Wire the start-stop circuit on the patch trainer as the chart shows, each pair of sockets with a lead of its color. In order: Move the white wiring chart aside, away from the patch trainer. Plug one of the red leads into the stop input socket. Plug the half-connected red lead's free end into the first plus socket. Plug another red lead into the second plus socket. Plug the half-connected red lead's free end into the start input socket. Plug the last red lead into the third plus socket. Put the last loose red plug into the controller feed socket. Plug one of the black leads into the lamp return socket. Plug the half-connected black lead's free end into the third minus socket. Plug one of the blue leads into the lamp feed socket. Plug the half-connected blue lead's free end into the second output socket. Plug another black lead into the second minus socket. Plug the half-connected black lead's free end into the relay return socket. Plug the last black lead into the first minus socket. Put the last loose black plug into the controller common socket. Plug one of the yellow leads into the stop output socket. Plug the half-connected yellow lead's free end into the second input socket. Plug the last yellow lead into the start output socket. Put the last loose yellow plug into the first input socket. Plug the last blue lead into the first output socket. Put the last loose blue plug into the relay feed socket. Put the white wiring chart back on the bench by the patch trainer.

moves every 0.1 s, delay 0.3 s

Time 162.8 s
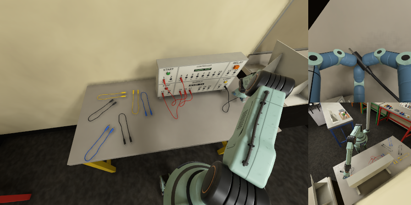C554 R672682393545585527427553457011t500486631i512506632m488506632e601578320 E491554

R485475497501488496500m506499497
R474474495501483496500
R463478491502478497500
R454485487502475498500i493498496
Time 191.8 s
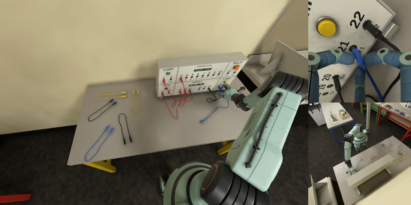C554 R634676403488548587507588453018t500483633i515509632m485510632e607574314 E491554

Ri496498500m504498500
R499499502i498499500m500500499
R499497506t500506497i493497495m507496495
R499496509t500511494i487493489m513493489
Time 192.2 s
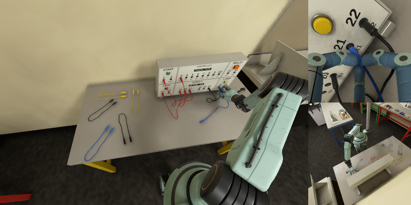C554 R634677402488548587506588452007t500489633i510505633m489506633e608574314 E491554

R498497510t500513492i485491486m517491486
R498498511t500509495i488493490m513492490
R498498511t500505497i491494493m510494493
R498499511t500503499i493495495m507495495
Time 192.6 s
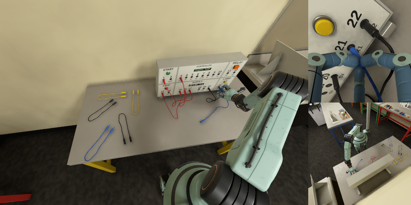C554 R634676403488548587506588452005t500490631i509505632m490506632e607574314 E491554

R499500508i492495495m508495495
R500501508
R499502508t500502499i491494494m510494494
R498502508
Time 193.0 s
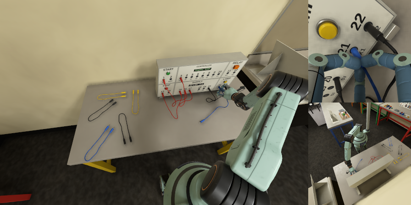C554 R634675405488548587506588452003t500494629i509506631m490506631e607574315 E491554

R496501508t500503499i490493493m511493493
R496500507t500504499i489493493
Rt500504498i488493492m512492492
R498500507
